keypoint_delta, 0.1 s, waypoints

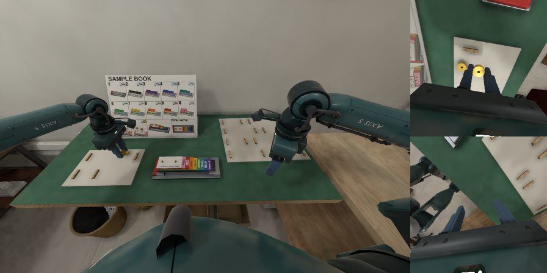R 204 343 251, 0 100 0, 46 0 89, 66. L -333 420 356, 0 100 0, -5 0 -100, 24. Base. Camera 1371, 0 68 73, 100 0 0

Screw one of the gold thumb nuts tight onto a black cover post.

R499500500499500497503500505 L530460500501500524499500476 B500500500
